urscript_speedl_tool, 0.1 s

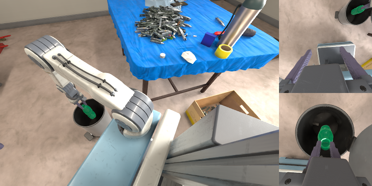R -412 740 373, 0 100 0, 46 0 89, 24. L -420 342 8, 0 100 0, 46 0 89, 80. Camera 1176, 0 84 55, 100 0 0

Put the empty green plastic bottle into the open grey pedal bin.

speedl(in_tool([-0.002, 0.000, 0.078, 0.00, 0.00, 0.00]), a=5) # right
rq_move(254) # right
speedl(in_tool([0.001, 0.000, 0.077, 0.00, 0.00, 0.00]), a=5) # left
rq_move(0) # left
